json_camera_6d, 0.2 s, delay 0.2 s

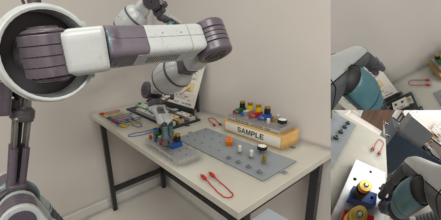R 1 144 1112, 5 98 21, 29 19 -94, 2, tips 21 46 153, 34 69 155, 9 69 154. L 53 -348 1306, 7 96 29, -78 23 -58, 119, tips 22 14 152, 30 -130 154, 6 -130 154. Camera 1372, -7 -96 -29
{"right": {"position": [0.001, 0.144, 1.112], "rotation": [0.955, -0.105, 0.276, 0.292, 0.190, -0.938], "gripper": 0.002, "thumb": [0.021, 0.046, 0.153], "index": [0.034, 0.069, 0.155], "middle": [0.009, 0.069, 0.154]}, "left": {"position": [0.053, -0.348, 1.306], "rotation": [0.616, 0.185, -0.766, -0.785, 0.232, -0.575], "gripper": 0.119, "thumb": [0.022, 0.014, 0.152], "index": [0.030, -0.130, 0.154], "middle": [0.006, -0.130, 0.154]}}

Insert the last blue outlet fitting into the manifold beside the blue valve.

{"right": {"position": [0.001, 0.149, 1.114], "rotation": [0.955, -0.105, 0.276, 0.292, 0.189, -0.937], "gripper": 0.000, "thumb": [0.022, 0.054, 0.151], "index": [0.032, 0.064, 0.153], "middle": [0.009, 0.067, 0.153]}, "left": {"position": [0.053, -0.348, 1.306], "rotation": [0.616, 0.185, -0.766, -0.785, 0.232, -0.575], "gripper": 0.119, "thumb": [0.022, 0.014, 0.152], "index": [0.030, -0.130, 0.154], "middle": [0.006, -0.130, 0.154]}}
